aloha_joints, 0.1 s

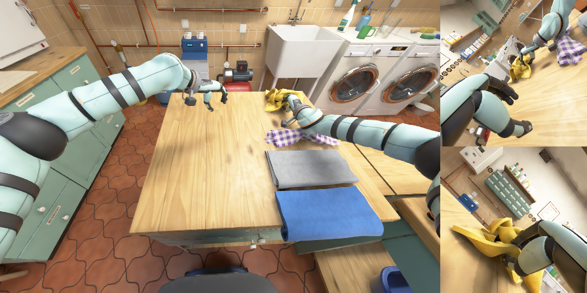R joints 86 64 -91 72 -11 -32 134, 785 -333 846, 67 0 -74, 74 0 67, 4, tips 14 33 102, 17 49 104, 3 52 103. L joints 97 41 -65 74 106 -50 6, 671 -23 936, 14 -24 -96, -52 81 -28, 40, tips 13 -13 104, 17 -66 105, 3 -65 106. Torso joints 139. Base. Head -3 34. Camera 223 -6 1241, 64 -4 -77, -5 -100 1
[1.701, 0.720, -1.131, 1.289, 1.848, -0.875, 0.112, 0.50, 0.013, -0.013, 0.104, 0.017, -0.066, 0.105, 0.003, -0.065, 0.106, 1.509, 1.118, -1.590, 1.255, -0.199, -0.562, 2.336, 0.05, 0.014, 0.033, 0.102, 0.017, 0.049, 0.104, 0.003, 0.052, 0.103, 0.139, 0.000, 0.000, 0.000, -0.052, 0.600]

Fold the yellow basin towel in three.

[1.701, 0.719, -1.131, 1.289, 1.848, -0.875, 0.112, 0.50, 0.013, -0.013, 0.105, 0.017, -0.066, 0.106, 0.003, -0.065, 0.105, 1.512, 1.118, -1.591, 1.254, -0.197, -0.561, 2.333, 0.00, 0.015, 0.042, 0.098, 0.017, 0.041, 0.101, 0.003, 0.049, 0.102, 0.139, 0.000, 0.000, 0.000, -0.052, 0.602]
